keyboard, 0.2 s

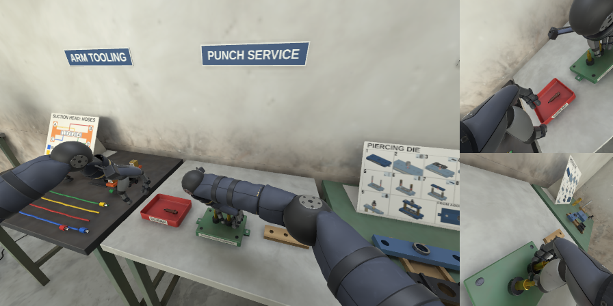R -4 498 434, 0 100 -1, 98 0 18, 20, tips 14 29 124, 21 64 125, 4 64 125, -13 60 122, -27 62 109. L -310 382 433, 0 100 0, -43 0 -90, 40, tips 15 -19 124, 24 -74 125, 6 -75 126, -10 -40 66, -21 -39 60. Base. Camera 546, 0 46 89, 100 0 0

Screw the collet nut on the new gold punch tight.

R> x15 thumb 0 -3 1 index 0 2 1 middle 0 1 1 L> x1
